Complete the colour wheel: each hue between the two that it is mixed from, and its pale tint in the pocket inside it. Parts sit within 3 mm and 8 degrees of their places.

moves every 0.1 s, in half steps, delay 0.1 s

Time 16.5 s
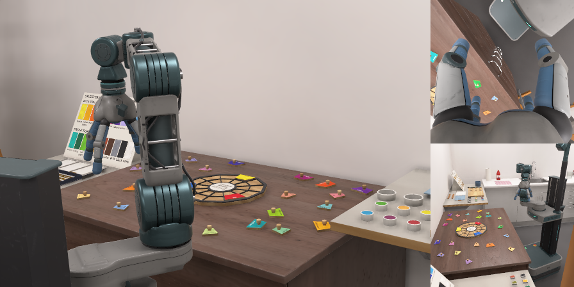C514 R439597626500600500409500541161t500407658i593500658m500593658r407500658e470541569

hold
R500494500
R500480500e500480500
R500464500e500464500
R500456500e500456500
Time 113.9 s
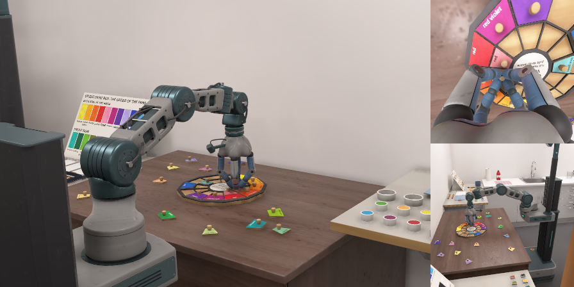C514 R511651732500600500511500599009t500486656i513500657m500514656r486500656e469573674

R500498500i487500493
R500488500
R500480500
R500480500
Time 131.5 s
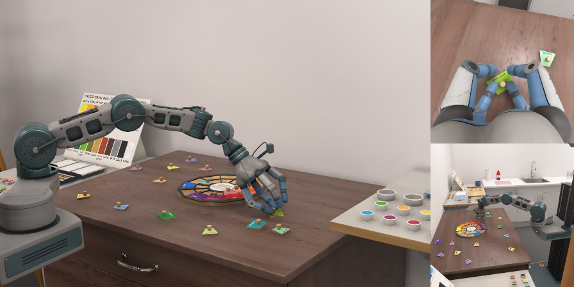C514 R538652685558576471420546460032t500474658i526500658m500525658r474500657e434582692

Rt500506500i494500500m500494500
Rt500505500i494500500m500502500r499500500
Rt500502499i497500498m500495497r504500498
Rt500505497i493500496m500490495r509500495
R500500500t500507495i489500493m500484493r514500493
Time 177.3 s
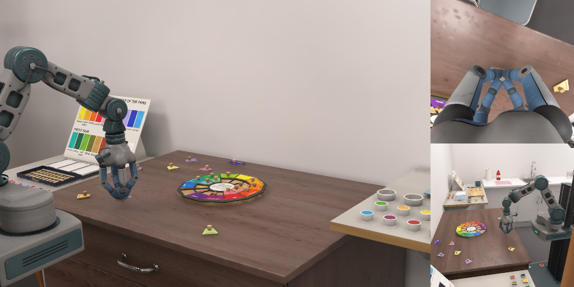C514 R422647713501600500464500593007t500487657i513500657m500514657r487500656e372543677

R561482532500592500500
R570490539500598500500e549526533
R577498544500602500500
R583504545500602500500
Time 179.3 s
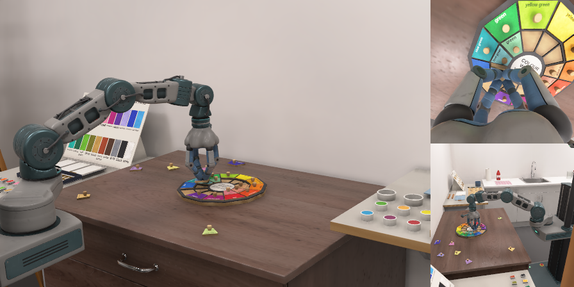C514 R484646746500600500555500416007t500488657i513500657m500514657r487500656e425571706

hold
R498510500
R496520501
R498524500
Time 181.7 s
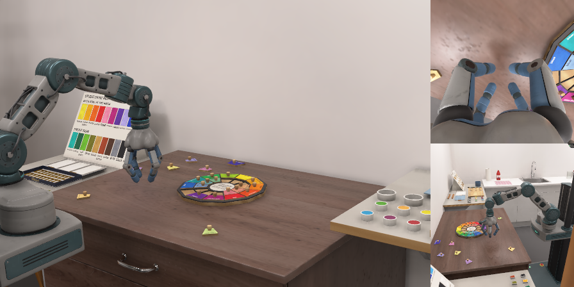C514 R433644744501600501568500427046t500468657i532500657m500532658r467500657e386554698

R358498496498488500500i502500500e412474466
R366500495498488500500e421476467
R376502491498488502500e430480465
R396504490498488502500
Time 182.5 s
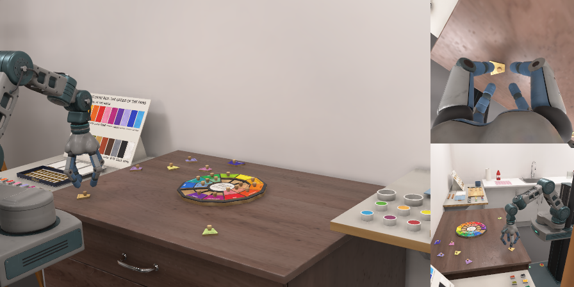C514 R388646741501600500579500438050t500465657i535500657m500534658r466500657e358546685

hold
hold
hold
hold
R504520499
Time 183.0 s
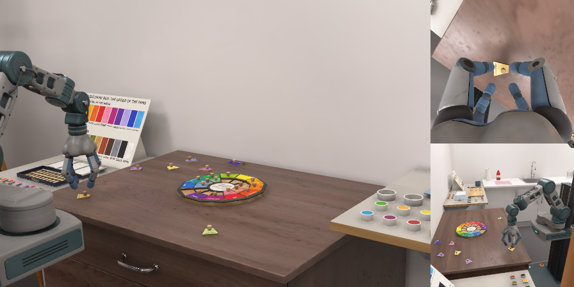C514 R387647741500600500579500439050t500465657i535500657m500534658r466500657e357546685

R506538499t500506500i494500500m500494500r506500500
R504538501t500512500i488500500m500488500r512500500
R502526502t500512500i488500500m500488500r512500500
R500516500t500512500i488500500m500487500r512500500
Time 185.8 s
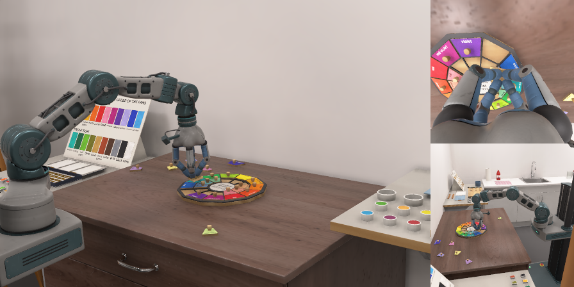C514 R479644745504600503490497599008t500486656i513500656m500513656r487500656e417566704

R620500509497404492500i488499493r512499493e607554503
R600502508497410492500i488499493r512499493e592544497
R582508507499422492500i488499494r512499494e578546493
R557510504499442494500i488499494r512499494e555538492
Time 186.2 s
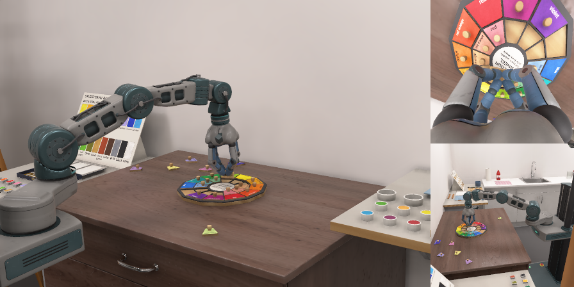C514 R505644747506600504429501571008t500486656i513500656m500513656r487500656e440577705

R535512503499462496500i488498494r512498494
R517510504500480498500i488498493r513498493
Ri488498493r513498493
Ri488498493r513498493
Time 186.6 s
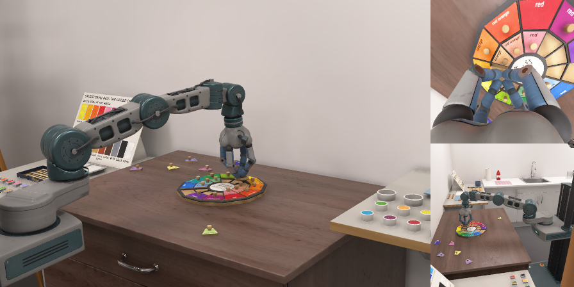C514 R513646747507600505411504546008t500486656i513500656m500513656r487500656e449584704

Ri488498494r513498493
R500500500502500500500i488498494r513498493
Ri488498494r513498493
Ri488498493r513498493
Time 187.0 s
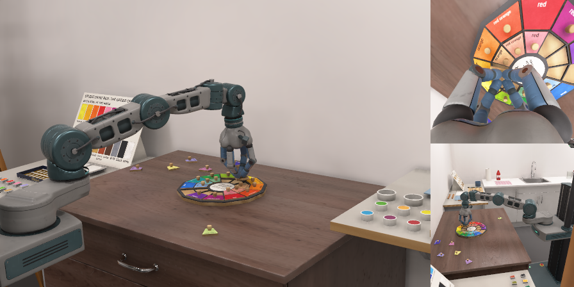C514 R514646747507600506411504545008t500486656i513500656m500513656r487500656e449584703

Ri488498493r513498493
R500504502i488498493r513498493
R500510502i488498494r513498493
R500518502i488498494r513498493
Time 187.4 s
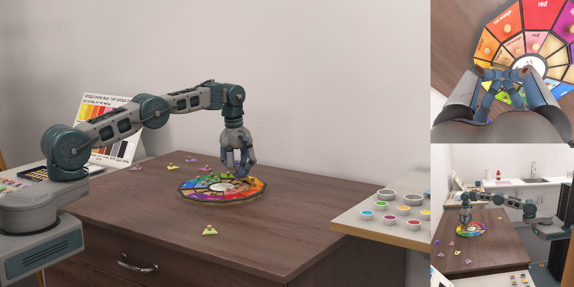C514 R514646747507600506411503545008t500486656i513500656m500513656r487500656e449584703

R500520502i488498494r513498493
R500518502i488498493r513498493
R500514500i488498493r513498493
R500510500t500504499i494499497m500495498r507499497
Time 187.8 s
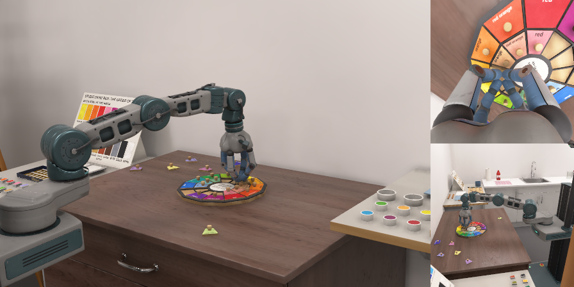C514 R514650748507600506411503545008t500486656i513500656m500513656r487500656e449585704

R498506500t500499500i500500501m500501500r501500500
Rt500498500i502500500m500502500r498500500
R500500500t500496500i504500500m500504500r496500500
R500490500t500492500i509500500m500509500r492500500
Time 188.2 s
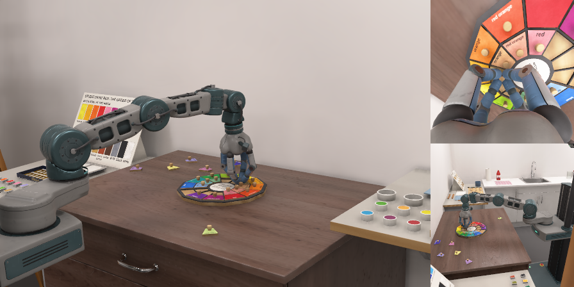C514 R513651748507600506411504545011t500485656i514500656m500514656r485500657e449585704

R500474502t500490501i510500501r491500501
R497462492500502500500i508500501m500508501r492500501
R492460475i505500501m500505501
R485466452498504502500t500497500i504500500m500505501r496500500
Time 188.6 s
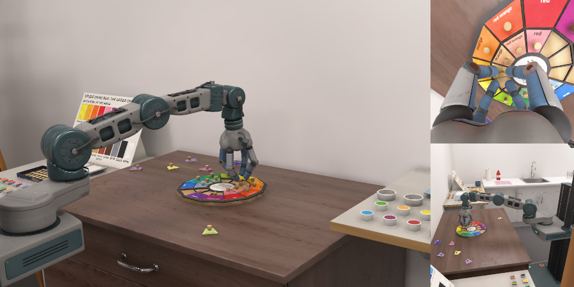C514 R513647747507600506411504546029t500475657i523500657m500523657r477500657e449583703

R480472430498506502500t500498500i503500500
R477482410498508502500t500497500i504500500m500504500r496500500e453462466
R471490393498508502500
R469496379497508505500t500497500i504500500m500504500r496500500
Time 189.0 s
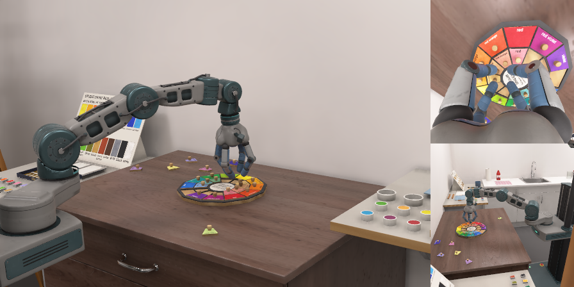C514 R510641734506600505413503549037t500472657i528500657m500528657r473500657e441574698

R469500365497508505500
R470502361497508505500t500496500i503500500m500504500r497500500
R468500361495508505500m500502500
R467500365495510505500t500497500i503500500m500503500r497500500e464478448
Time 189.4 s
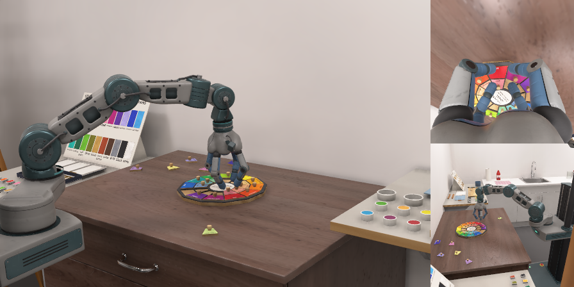C514 R503641707504600504416501554044t500469657i531500657m500531657r469500657e431566686

R465500368497510505500e468478446
R465500370496508503500r498500500e470482448
R468500373496508503500
R472504389497508505500
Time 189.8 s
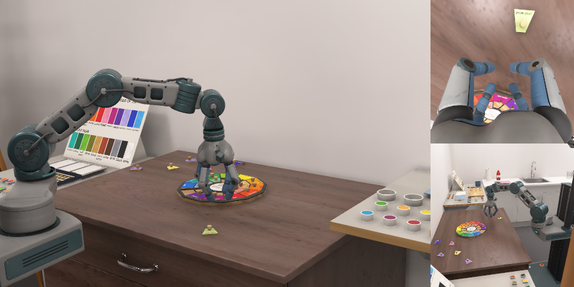C514 R496641679502600502419501559049t500466657i534500657m500534657r466500657e424561674

R479510408497508505500
R486520431496506503500
R490528455
R494526475498502500500
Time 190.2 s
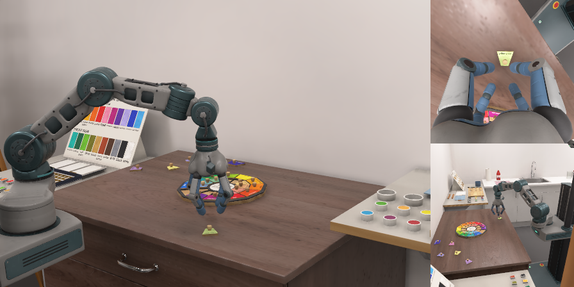C514 R491643659501600501423500563050t500466657i534500657m500534658r466500657e422559667

hold
R500504498
hold
hold
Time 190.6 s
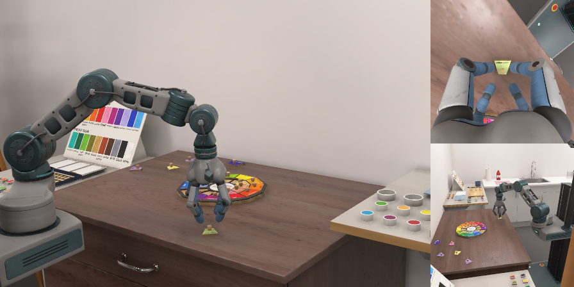C514 R491647656500600500423500564050t500466657i534500657m500534658r466500657e422560665

R500518502
R500536502t500505500i494500500m500494500r506500500
R500540502t500511500i488500500m500488500r512500500
R500528502500502500500t500511500i488500500m500488500r512500500
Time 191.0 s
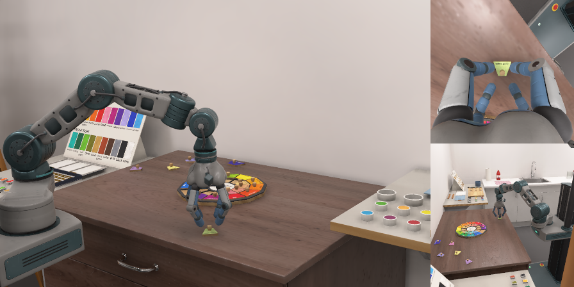C514 R490650656500600500423500564048t500467657i533500657m500533658r467500657e423561665

R498516500t500512500i488500500m500488500r512500500
R500506500t500512500i488500500m500488500r512500500
R500502500t500505500i496500500m500496500r504500500
R500502500t500504498i493500497m500493497r507500497
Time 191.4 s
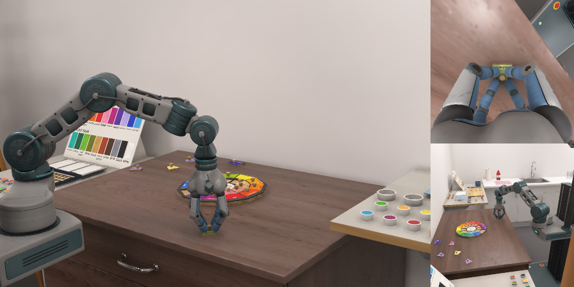C514 R490654656500600500424500565018t500482658i519500658m500519658r481500658e424562665

Rt500504500i495500500m500495500r505500500
R498498498t500503499i495500498m500495498r506500498
R498488498t500505498i492500496m500492496r508500496
R498478502500502500500t500506496i491500494m500490494r509500494
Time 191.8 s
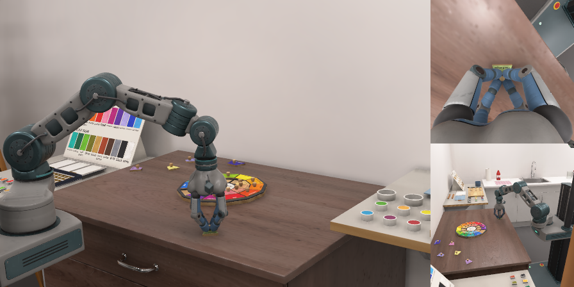C514 R490654656500600500424500565010t500486658i514500658m500514658r486500658e424562665

R502464516500520500500i490500495r510500495e491494507
R505458534500542500500t500507496i489500494m500489494r510500494
R508462557502568500500i488500494m500488494r511500494
R511472577502586500500t500508496i487500493m500487493r513500493
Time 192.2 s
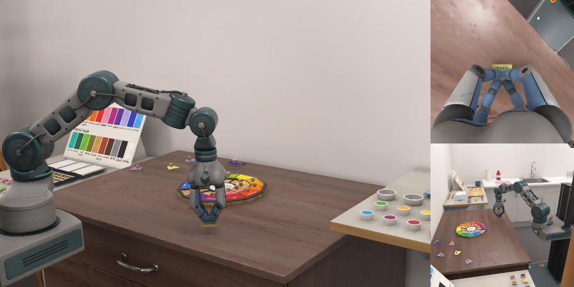C514 R491648659500600500434500575008t500487656i513500656m500513656r487500656e422561667

R514482597502600500500
R514490611502610500500
R513498621504614499500e507516548
R514504629504614499500
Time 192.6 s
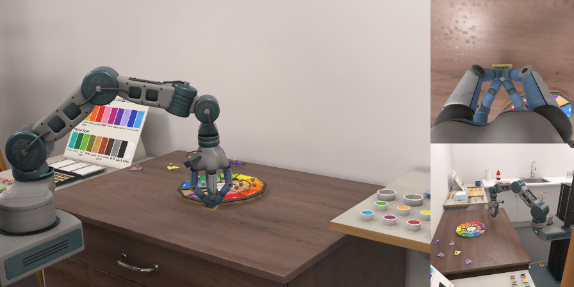C514 R493643679501600500497500600007t500487656i513500656m500513656r487500656e423559675

R514504631504612499500
R516500631506612499500
R516498629506614499500
R516498629506614501500
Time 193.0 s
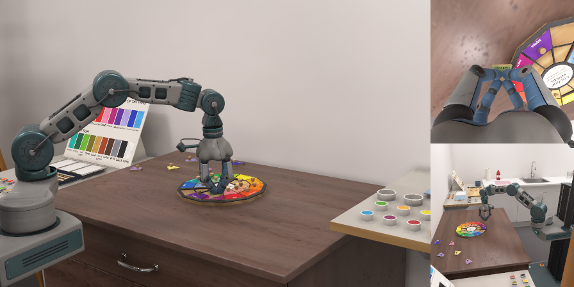C514 R496644706502600501571498571007t500487656i513500656m500513656r487500656e426564687

R516500631508614501500e534538556
R518500631508614501500e534544554
R516500625508614501500e540542553
R514500615508612501500e539540547
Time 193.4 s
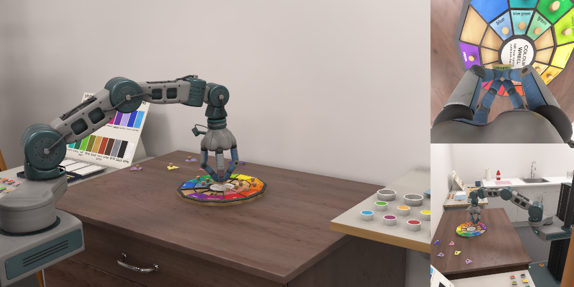C514 R499643734503600503600497496007t500487656i513500656m500513656r487500656e433571699

R513504593508604501500e535536535
R510506571506590501500e534536527
R509510549506568501500e529530516
R508514531504544501500
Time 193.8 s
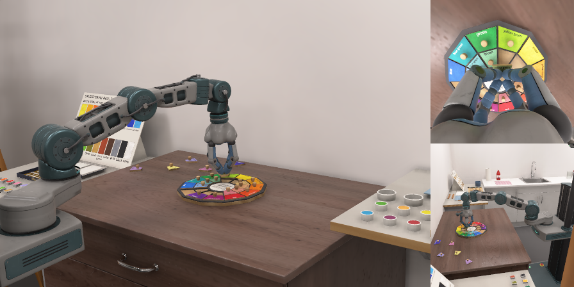C514 R501644754504600503571500429007t500487656i513500656m500513656r487500656e441580708

R504510516504522499500
hold
hold
hold
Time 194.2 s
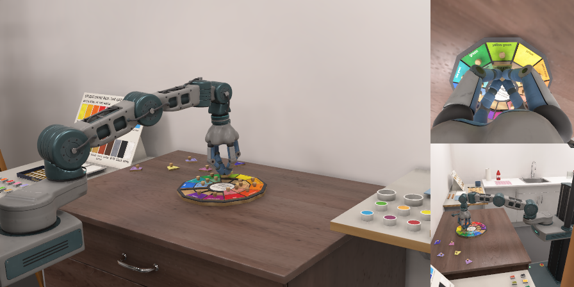C514 R502646758505600505555501416007t500487656i513500656m500513656r487500656e443583710

hold
hold
R500508500500502500500
R500518500
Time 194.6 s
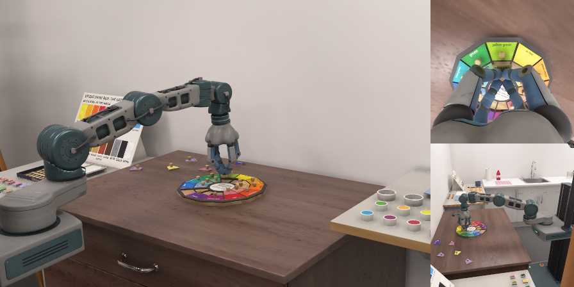C514 R502646758505600505555501416007t500487656i513500656m500513656r487500656e443583709

R500522500
R500518500
R500516498
R502514498t500506497i490500495m500490494r509500495
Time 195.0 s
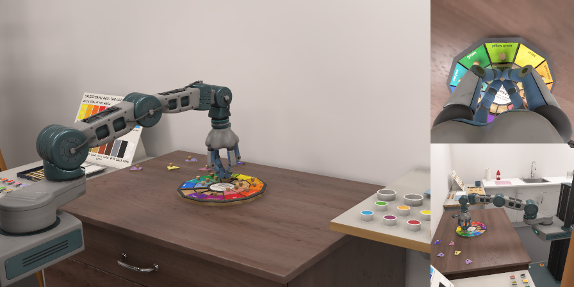C514 R502650758505600505554501416007t500487656i513500656m500513656r487500656e443584710

R502508500t500502499i497500498m500497498r503500498
Rt500499500i501500500m500501500r499500500
R500500500t500497500i503500500m500503500r497500500
R498496500t500495500i505500500m500505500r495500500
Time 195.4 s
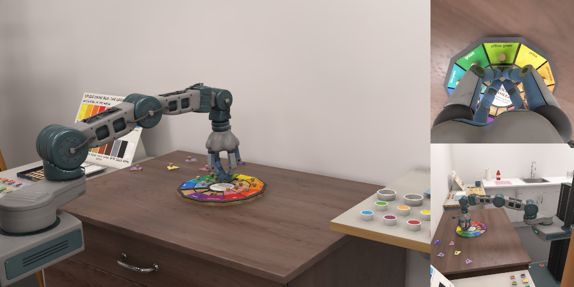C514 R502652758505600505554501416009t500486656i514500657m500514657r486500656e443584710

R498482498t500490500i509500500m500510500r490500500
R500466500t500493501i507500501m500508501r492500501
R502460514505504495500t500493501i507500501m500507501r492500501
R502464532511506490500t500495501i506500501m500506501r494500501
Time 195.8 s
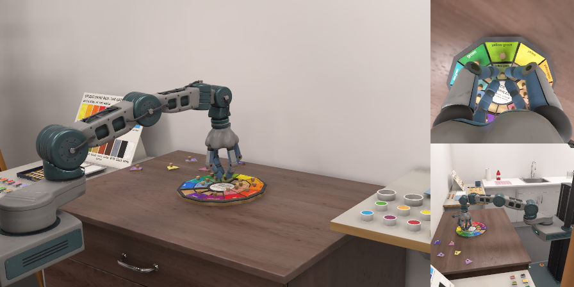C514 R502648758505600505554501416026t500477657i522500657m500522657r478500656e443583710

R502472554520510485500
R508480572529514478500t500496500i505500500m500504500r496500500e461498512
R511490589537518475500e454504515
R509498606545520473500t500496500i504500500m500503500r496500500e452510517
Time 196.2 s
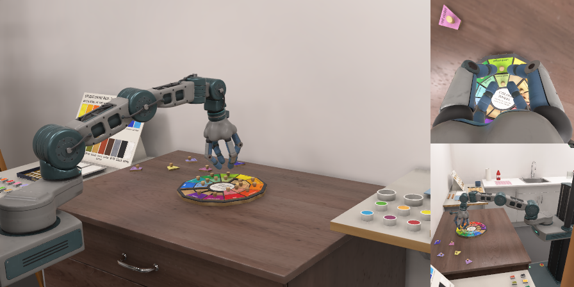C514 R503642769516597517548508413037t500472658i528500658m500528658r472500657e438580711

R510500616551520475500m500503500e454520517
R513502617555520476500e460534518
R515504617557518478500e471548520
R517504609556514482500
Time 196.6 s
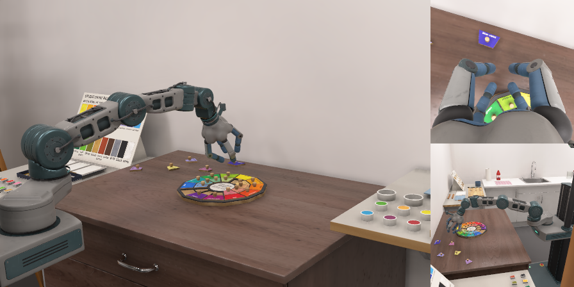C514 R506641792536582544539530413044t500468658i531500658m500531658r469500657e430585715

R513508591548510485500
R508512572539508490500
R503516552527506494500
R502518532520502495500
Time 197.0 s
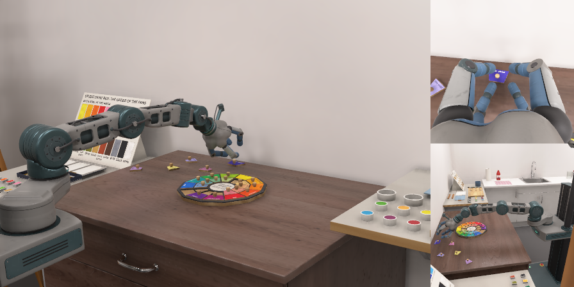C514 R508642812547560565536554424045t500468658i532500658m500532658r468500657e428595719

R504514514
hold
R500500502
hold
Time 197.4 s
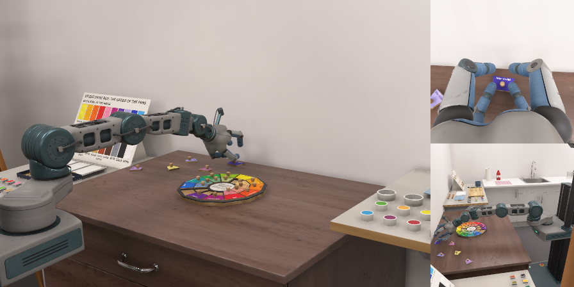C514 R509645817549553569536560428045t500468658i532500658m500532658r468500657e429599719

hold
R507514507t500502499i496500499m500496499r503500499
R512530514t500506498i491500497m500491497r508500497
R512536512t500505500i495500500m500495500r504500500
R507526507i496500501m500497501r503500501
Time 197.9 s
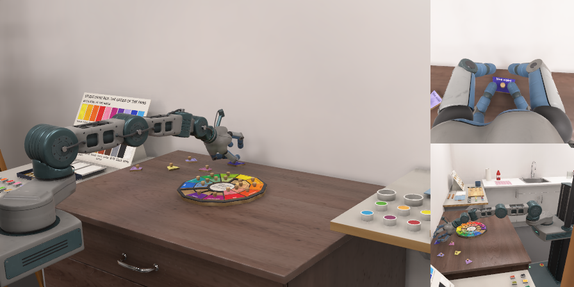C514 R510647819549553569536560428039t500470657i528500657m500528657r471500656e431602720

R498514502t500502501m500499501
R500510500t500501500i499500500r501500500
R500508498t500504498i493500497m500493497r506500497
R498506498t500510500i495500500m500490500r510500500
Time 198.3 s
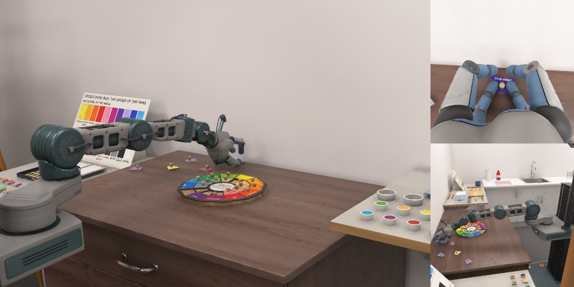C514 R511652819549553569536560428032t500474657i525500658m500525657r474500657e433604720

Rt500510501
Rt500505501i498500501m500501501r504500502
Rt500503500i496500500m500504500r495500500
R502500498500502500500i495500500
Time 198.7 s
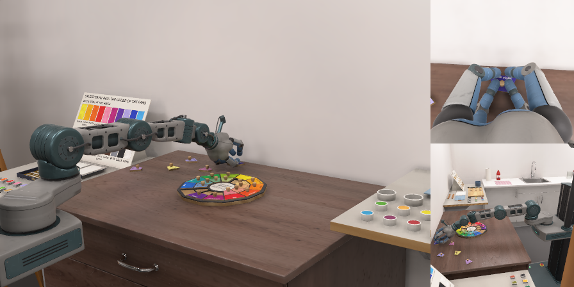C514 R510652819549553569536560428017t500484658i520500657m500520658r480500658e433604720

R499492496t500503498i496500498m500492497r507500497
R495482493500500500500t500506497i493500496m500486496r514500496
R484464488500494500500t500508496i490500494m500483494r518500494e479478493
R471456480500488500500e469470484
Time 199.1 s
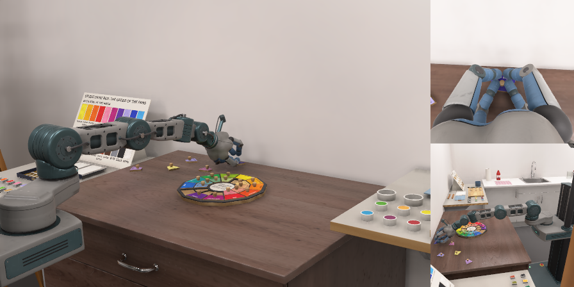C514 R510651818549553569536560428012t500487656i514500656m500518657r481500657e431603720

R449460467500482500500m500486493r514500493
R431468453500476500500i495500497
R413482440500470500500
R401488431500464500500e452468434
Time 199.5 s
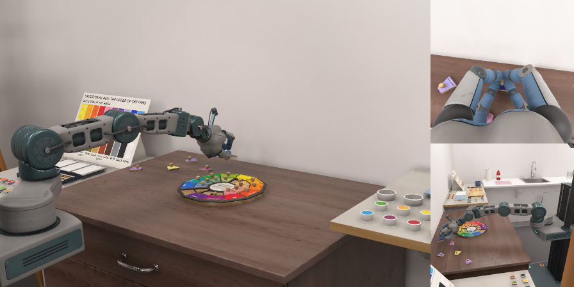C514 R500643812541553574544560433008t500490654i511500654m500517657r482500657e423595715

R393496426498460502500e460476431
R390502425498458502500
R393504426500458500500
R397506430500462502500
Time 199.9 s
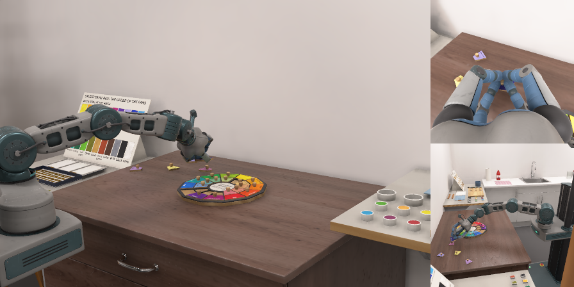C514 R478641797521553582560560447008t500490654i511500654m500517657r482500657e414589701

R413510442498468502500e481492454
R431522453498474502500
R451538469498480502500
R467546478500486502500
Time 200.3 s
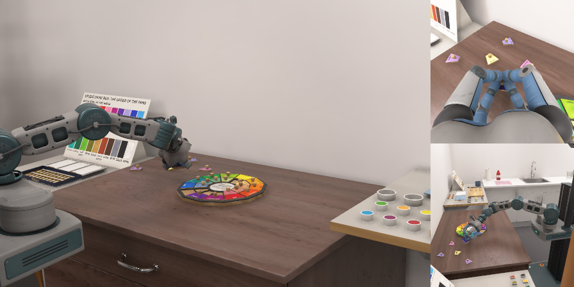C514 R460644784502553585570560461008t500490654i511500654m500517657r482500657e409587690

R482540490
R493526497
R502516500
R502512500
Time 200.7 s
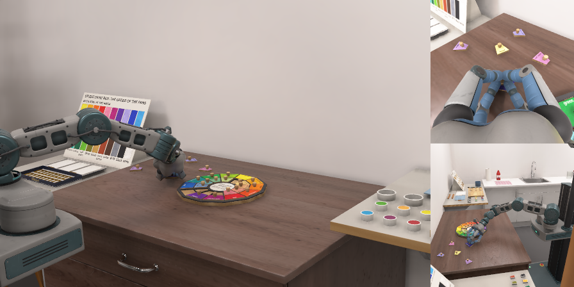C514 R455651782497553585572560466008t500490654i511500654m500517657r482500657e410590689

hold
hold
Rt500501499i497500498m500489494r511500494
R500502500t500494501i504500501m500497497r504500497
Rt500487503i512500503m500506500r495500500
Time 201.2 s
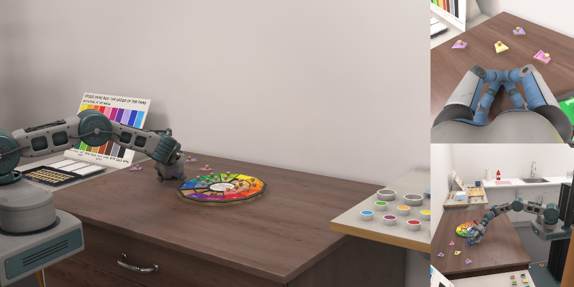C514 R455652782497552585572560466009t500490654i512500654m500517657r482500657e410591689

Rt500485503i514500504m500509501r492500501
Rm500509501r491500501
R500500500m500509501r491500501
R498498500i502500500m500508502r491500501
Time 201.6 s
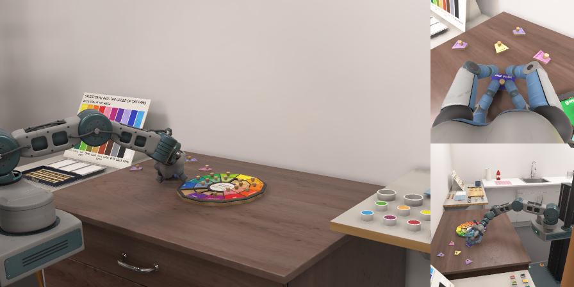C514 R455652782497552585572560466029t500475657i525500657m500522656r478500656e410591689

R498494500m500508502r492500502
R500484498
R500474498498500500500t500498500i502500500m500507502r493500502
R500478500494500499500m500501500r499500500
